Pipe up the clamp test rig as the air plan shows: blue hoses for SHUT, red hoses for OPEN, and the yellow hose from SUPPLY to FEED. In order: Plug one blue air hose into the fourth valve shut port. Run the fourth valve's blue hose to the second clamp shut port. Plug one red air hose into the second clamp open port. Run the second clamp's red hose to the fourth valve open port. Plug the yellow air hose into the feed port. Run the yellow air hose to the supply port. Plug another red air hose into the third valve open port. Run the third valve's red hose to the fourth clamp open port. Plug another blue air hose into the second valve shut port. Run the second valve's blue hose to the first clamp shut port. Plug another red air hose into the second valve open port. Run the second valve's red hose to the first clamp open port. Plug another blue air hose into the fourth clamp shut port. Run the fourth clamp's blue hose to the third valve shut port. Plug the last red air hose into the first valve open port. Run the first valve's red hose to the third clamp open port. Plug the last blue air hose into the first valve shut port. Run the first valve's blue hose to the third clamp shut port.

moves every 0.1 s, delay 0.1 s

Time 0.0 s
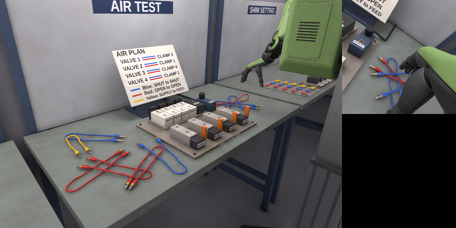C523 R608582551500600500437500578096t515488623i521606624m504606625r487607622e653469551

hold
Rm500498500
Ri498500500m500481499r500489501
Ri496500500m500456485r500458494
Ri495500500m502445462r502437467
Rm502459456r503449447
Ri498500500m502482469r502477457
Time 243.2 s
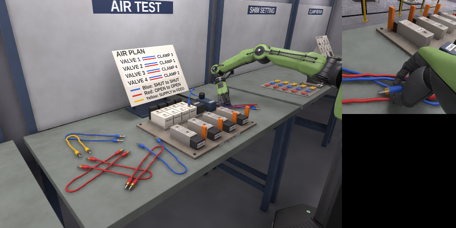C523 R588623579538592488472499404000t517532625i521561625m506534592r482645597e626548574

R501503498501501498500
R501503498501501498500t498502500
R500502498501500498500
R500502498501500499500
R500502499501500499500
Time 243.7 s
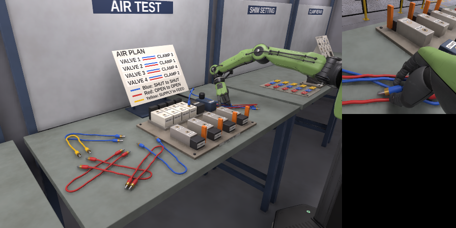C523 R588623578542590490471503404001t517531625i521561625m506534592r482645597e624548573

R500502499501500499500
hold
hold
hold
hold
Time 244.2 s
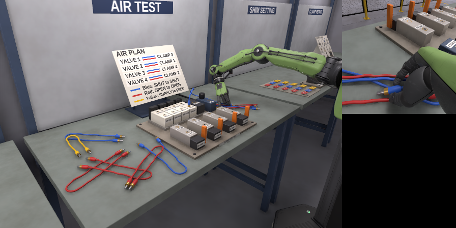C523 R588623578543590491471504404001t517531625i521561625m506534592r482645597e623548572

Rt498508499i500493499
hold
Rt498510498i500492499
Rt496518496i500492499
Rt496527491
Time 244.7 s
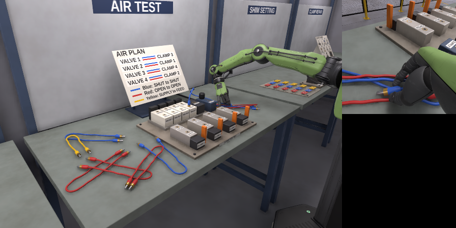C523 R588623578543590491471504404000t517532626i521557626m506534592r482645597e623548572

Rt495532489
Rt494530488i499488497
Rt493528488
Rt492524489
hold
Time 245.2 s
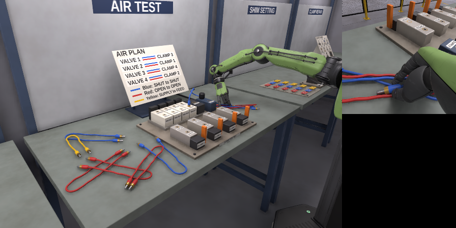C523 R588623578543590491471504404000t515541624i523561628m505536592r482645597e623548572

hold
hold
hold
hold
hold
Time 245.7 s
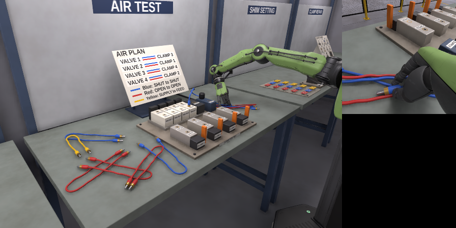C523 R588623578543590491471504404000t514542624i523560628m505536592r482645597e623548572

R500499499e501495501
R500492499e501488501
R500483499e500482500
R501476499e500479500
R501473499e500477500
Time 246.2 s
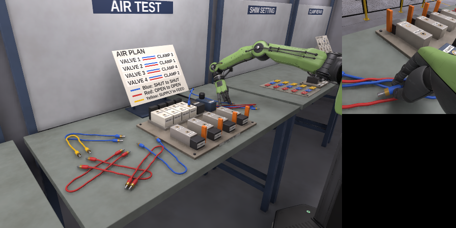C523 R587618578543590491471504404000t513542624i523559628m505537592r482645597e623544572

R501476500e500478500
R500482500e500479500
R500490500
hold
R500500500
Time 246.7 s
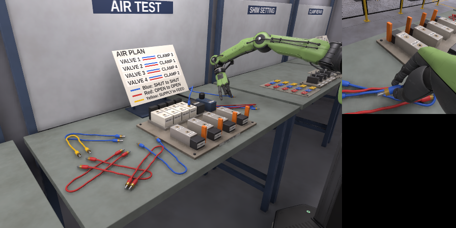C523 R588608578543590491471504404000t513542624i523559628m505537592r482645597e623533572

hold
hold
Rt502497501r501498503
Rt503495501r502487512
Rt505496499r503487512
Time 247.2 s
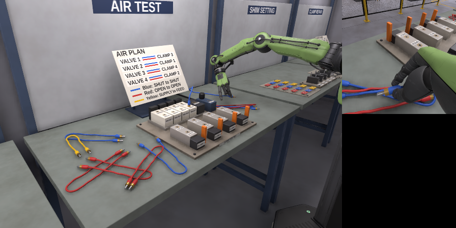C523 R588608578543590491471504404000t515538625i522557627m505536592r483644599e623533572

Rt503499499r503486511
Rt501505497i499492497r501485510
Rt500516495i499491497r498484509
Rt500525492r498484508
Rt500530490i499490497r499483506
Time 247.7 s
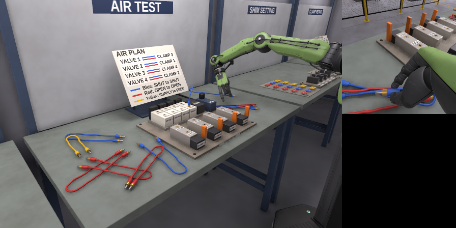C523 R588608578543590491471504404000t515534624i522553626m506534591r484618617e623533572

Rt500529490r501483505
Rt500528489r501483504
Rt499517494r501483503
Rt499501500r501483501
Rt499496501r502483500
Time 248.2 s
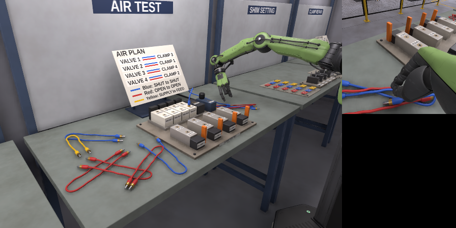C523 R588608578543590491471504404000t516545623i522553626m505537592r485592625e623533572

Rt499496501r502483499
Rt499498500r502498498
Rr501486497
Rr500484496
Rr500484496
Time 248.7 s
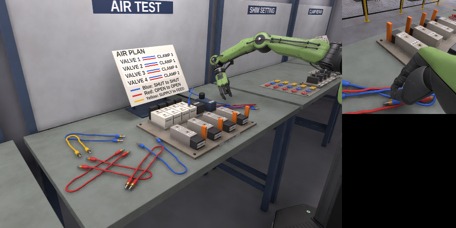C523 R588608578543590491471504404000t516537625i522548625m505534592r487571622e623533572

Rr501485494
Rr502486493
Rr502486492
Rr501487491
Rr501490493
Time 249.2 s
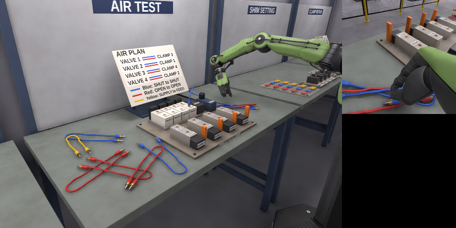C523 R588608578543590491471504404000t516537625i522548625m505534592r489546612e623533572

Rr500494496
hold
hold
Rt501485500i499508502r499513509
hold
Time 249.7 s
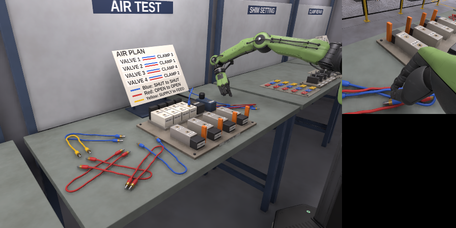C523 R588608578543590491471504404000t516537625i522547625m505534592r490539607e623533572

Rr500513508
Ri499508501r500515507
Ri500508501r500515506
Ri500508501r499515505
Ri500508500r499514502
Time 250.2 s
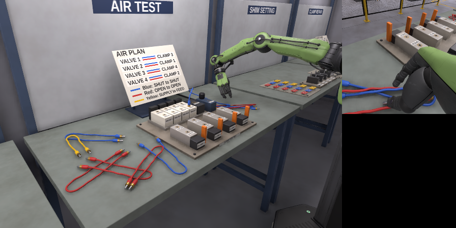C523 R588608578543590491471504404010t517522625i520561627m506533592r489563621e623533572

Ri500508500r499513501
Ri501508500r499512500
Ri501508499r499512499
Ri501505499r500510499
Ri500501499
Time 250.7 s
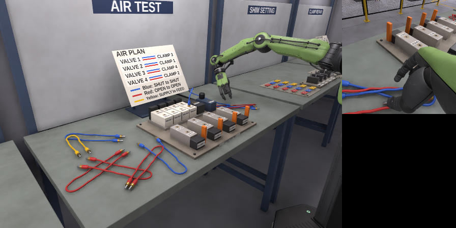C523 R588608578543590491471504404016t517522625i521572627m506533592r487583622e623533572

Ri500498499
R498497499500500501500
R495493499500499502500
R492490499501498503500
R489487499501497504500
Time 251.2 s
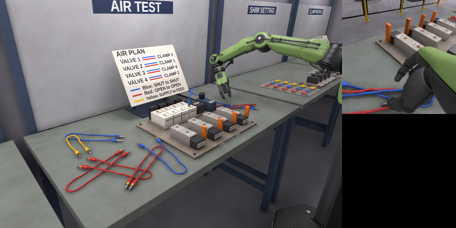C523 R586606578541591491472503404016t517522625i521571626m506533592r488588621e623533572

R487484498500497505500
R486481498500497506500
R485479499501496507500
R486478499501496507500
R487480498501497506500
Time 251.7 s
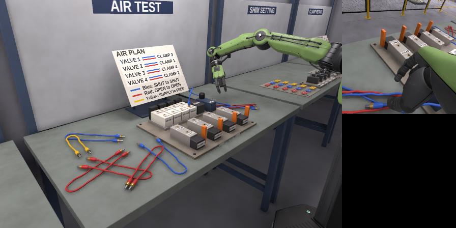C523 R578597578532595494478501402016t517522625i521571626m506533592r488588621e621529570

R489482498501497505500
R491484498500497504500
R493486499500498504500
R495489499500498503500
R496492499500498503500
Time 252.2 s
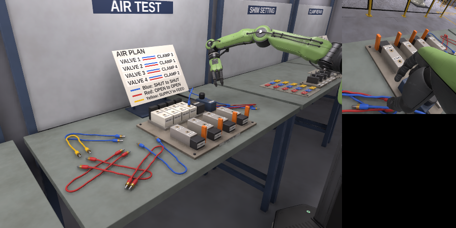C523 R572588577523597496483500401016t517522625i521571626m506533592r488588621e620525568

R497495499
hold
hold
hold
R500502500
R500508500e500507500
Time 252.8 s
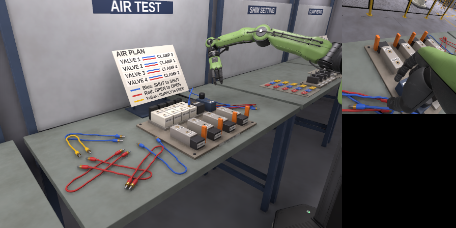C523 R571586577521598496484500401016t517522625i521571626m506533592r488588621e620524567

R500516500e500515500
R500522500e500521500
R500526500e500523500
R500526500e500523500
R500524500e500522500
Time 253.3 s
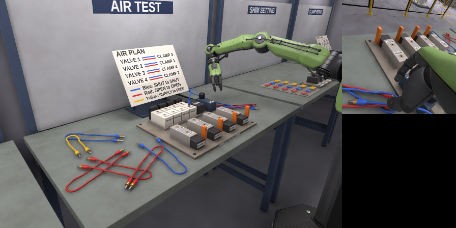C523 R572598577522598497484500401016t517522625i521571626m506533592r488588621e620533568

R500522500e500522500
R499521500e500522500
R499518500e499521499
R500511500e499516499
hold
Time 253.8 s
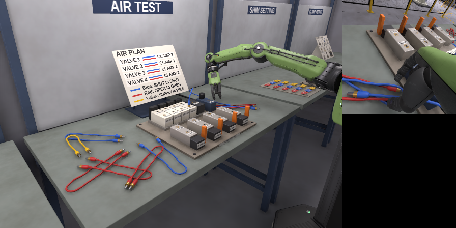C523 R571609577522598497484500401016t517522625i521571626m506533592r488588621e620545568

R500500499
hold
hold
hold
R502502501
R504504501499500500500
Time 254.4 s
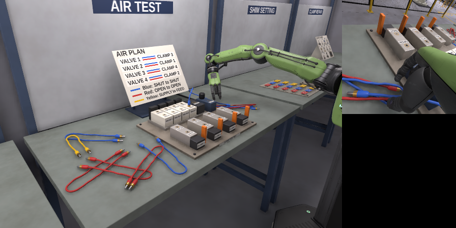C523 R571609577521598496484500401016t517522625i521571626m506533592r488588621e620547567

R506506501498500500500
R508508502498499500500
R510510502497499499500
R511511501497499499500
R510511500497499499500
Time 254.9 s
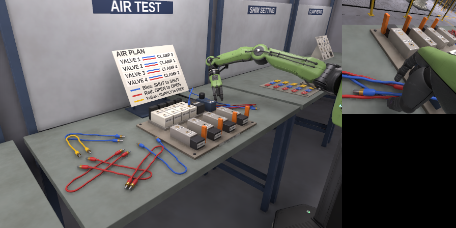C523 R575613578522597493485496401016t517522625i521571626m506533592r488588621e622549570

R510511499497499499500
R507511499498499500500
R504510499
R503508499
R502506500
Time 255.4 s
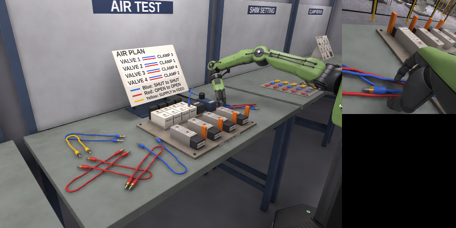C523 R579619577523597489487492401016t517522625i521571626m506533592r488588621e624551572

R501506501
R500506501501500500500
R500503500
hold
hold
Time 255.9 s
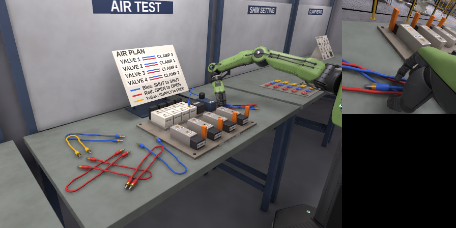C523 R580621577523597490487493401016t517522625i521571626m506533592r488589621e624552572

hold
hold
hold
Rt500508500i500494500
Rt500517500i501492501
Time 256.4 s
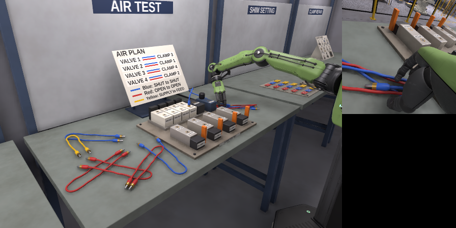C523 R580621577523597490487493401016t517522625i521571626m506533592r488588621e624552572

Ri500492501
Ri500492500
Ri499491499
hold
hold
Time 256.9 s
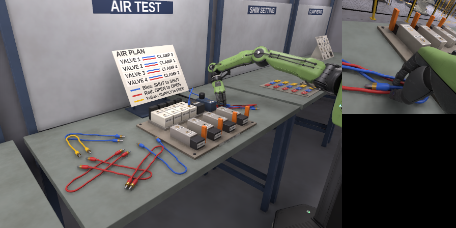C523 R580621577523597490487493401000t518537625i521559626m506534592r488588621e624552572

hold
hold
hold
hold
hold
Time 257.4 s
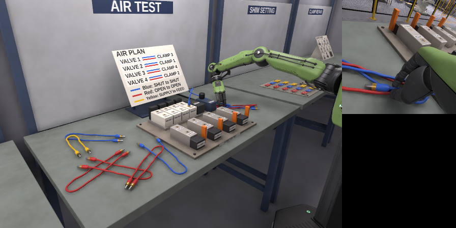C523 R580621577523597490487493401000t518537625i521556626m506534592r488588621e624552572

hold
R500497500e501496500
R500490500e501489500
R500484500e501483500
R500483499e501483500
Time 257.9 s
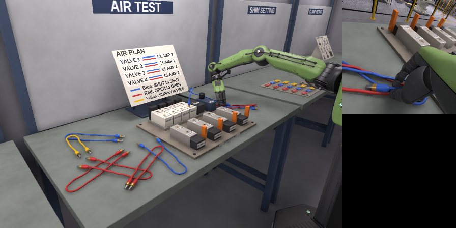C523 R580619578523597490487493401000t518537625i521556626m506534592r488588621e624549572

R500489499e501488500
R500496500
hold
hold
hold
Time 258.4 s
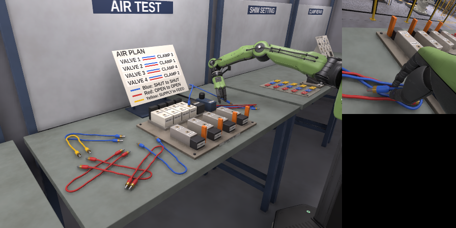C523 R580615577523597490487493401000t518537625i521556626m506534592r488588621e624545572

hold
hold
hold
hold
Rr500488500
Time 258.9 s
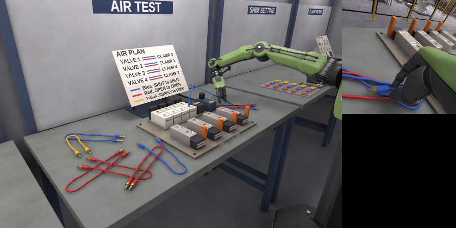C523 R580615577523597490487493401000t518537625i521556626m506534592r488588621e624545572

Rr498489502
Rr498484498
Rr499484497
Rr501484496
Rr501485495
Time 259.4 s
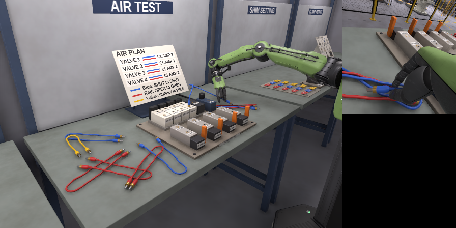C523 R580615577523597490487493401000t518537625i521556626m506534592r486570620e624545572

Rr502486494
Rr502487494
Rr502489495
Rr501489495
hold
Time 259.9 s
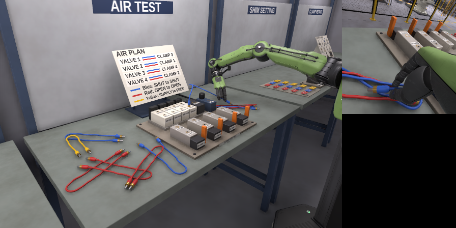C523 R580615577523597490487493401000t518537625i521556626m506534591r489549613e624545572

hold
hold
hold
hold
Rt499504499i500498500r502495494
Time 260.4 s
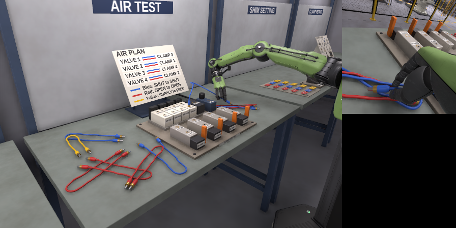C523 R580615577523597490487493401000t518537625i521556626m506533591r489542610e624545572

hold
hold
hold
hold
hold
